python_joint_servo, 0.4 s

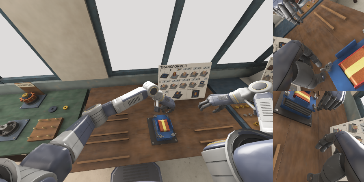R joints -88 -64 112 72 96 -103 -89, 345 -490 937, 0 0 -100, 36 93 0, 60, tips 15 9 124, 24 84 125, 6 85 125, -10 41 66, -22 39 59. L joints -14 57 -62 66 72 -63 -33, 379 -240 902, -5 -7 -100, 14 99 -8, 5, tips 16 -33 124, 16 -61 125, 7 -43 73, -10 -41 65, -21 -40 59. Torso joints 594. Base. Camera 110 -11 1454, 65 -7 -76, -10 -99 0
right.servo_j([-1.532, -1.120, 1.952, 1.261, 1.673, -1.797, -1.557])
right.gripper.move(0.060)
right.move_thumb(0.015, 0.009, 0.124)
right.move_index(0.024, 0.084, 0.125)
right.move_middle(0.006, 0.085, 0.125)
right.move_ring(-0.010, 0.041, 0.066)
right.move_little(-0.022, 0.039, 0.059)
left.servo_j([-0.249, 0.994, -1.075, 1.147, 1.251, -1.105, -0.577])
left.gripper.move(0.005)
left.move_thumb(0.016, -0.033, 0.124)
left.move_index(0.016, -0.061, 0.125)
left.move_middle(0.007, -0.043, 0.073)
left.move_ring(-0.010, -0.041, 0.065)
left.move_little(-0.021, -0.040, 0.059)
torso.move(0.594)
base.move(0.000, 0.000, 0.000)

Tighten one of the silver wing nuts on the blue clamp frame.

right.move_middle(0.007, 0.084, 0.125)
right.move_ring(-0.010, 0.041, 0.065)
right.move_little(-0.021, 0.039, 0.059)
left.servo_j([-0.281, 1.044, -1.092, 1.172, 1.192, -1.138, -0.461])
left.move_index(0.015, -0.062, 0.125)
left.move_middle(0.007, -0.043, 0.074)
left.move_little(-0.021, -0.039, 0.060)
